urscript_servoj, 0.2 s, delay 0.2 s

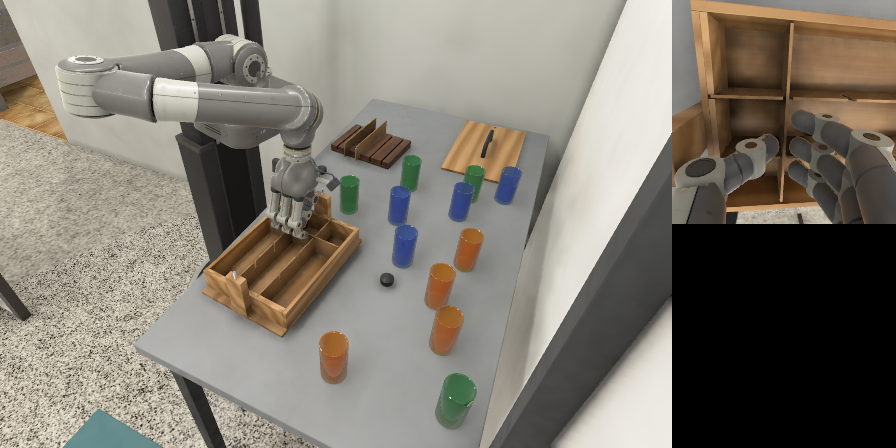R joints 90 79 90 137 -121 104 96, 402 -154 73, 2 -11 -99, 16 -98 11, 10, tips 0 -18 175, 30 16 178, 0 16 177, -30 16 178. Torso joints 780. Base. Camera 968 -676 741, -49 57 -66, 76 65 0
servoj([1.5706, 1.3862, 1.5693, 2.3951, -2.1083, 1.8126, 1.6672])
rq_move(238)
set_thumb([0.000, -0.018, 0.175])
set_index([0.030, 0.016, 0.178])
set_middle([0.000, 0.016, 0.177])
set_ring([-0.030, 0.016, 0.178])
set_torso([0.780])
set_base([0.000, 0.000, 0.0000])

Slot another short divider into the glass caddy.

servoj([1.5689, 1.2962, 1.7947, 2.4233, -1.9255, 1.8877, 1.4714])
rq_move(236)
set_middle([0.000, 0.017, 0.177])
set_base([0.000, 0.000, -0.0003])
